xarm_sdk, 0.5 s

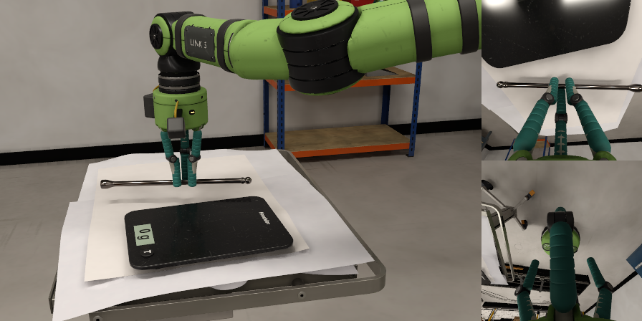R 516 -329 995, 0 0 -100, 0 -100 0, 102. L 608 285 837, 0 0 -100, 42 91 0, 14. Camera 61 883 1150, 55 -76 -33, -81 -58 -2
right.set_servo_cartesian([516.1, -329.3, 994.7, -179.9, 0.1, -0.1])
right.set_gripper_position(850)
left.set_servo_cartesian([607.9, 284.9, 837.5, 179.7, 0.2, 154.9])
left.set_gripper_position(119)

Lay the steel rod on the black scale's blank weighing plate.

right.set_servo_cartesian([515.9, -329.3, 994.9, -179.9, 0.1, -0.1])
left.set_servo_cartesian([568.7, 310.4, 867.3, 179.5, 0.9, 131.7])
left.set_gripper_position(59)
